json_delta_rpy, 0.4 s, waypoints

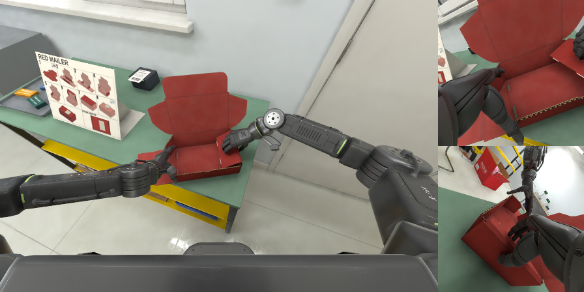R 484 -54 829, 10 23 -97, -24 95 20, 41, tips 13 11 105, 18 66 105, 3 65 106, -11 60 102, -23 61 92. L 415 154 833, 14 -39 -91, -97 -26 -4, 81, tips -1 18 98, 22 -115 87, 4 -120 94, -14 -118 86, -31 -102 73. Base. Head 0 54. Camera 126 0 1363, 58 0 -81, 0 -100 0

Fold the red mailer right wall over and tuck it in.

{"right": {"position": {"x": 0.0, "y": -0.1, "z": -0.3}, "rotation": {"roll": 0.0, "pitch": 0.0, "yaw": 0.1}, "grip": 0.47, "thumb": {"thumb_x": 0.4, "thumb_y": 2.5, "thumb_z": -0.3}, "index": {"index_x": 0.1, "index_y": -1.0, "index_z": -0.1}, "middle": {"middle_x": 0.1, "middle_y": -0.8, "middle_z": -0.1}, "ring": {"ring_x": 0.1, "ring_y": -0.1, "ring_z": 0.4}, "little": {"little_x": 0.1, "little_y": -0.1, "little_z": 0.0}}, "left": {"position": {"x": -0.4, "y": -0.3, "z": 8.1}, "rotation": {"roll": -0.3, "pitch": 1.4, "yaw": -0.3}, "thumb": {"thumb_x": 0.4, "thumb_y": 0.5, "thumb_z": -0.2}, "index": {"index_x": 0.0, "index_y": -0.1, "index_z": -0.1}, "middle": {"middle_x": -0.1, "middle_y": 0.0, "middle_z": 0.0}, "ring": {"ring_x": -0.9, "ring_y": -2.8, "ring_z": -3.9}, "little": {"little_x": -0.1, "little_y": 0.0, "little_z": 0.0}}, "head": {"pan": -0.1, "tilt": 0.0}}
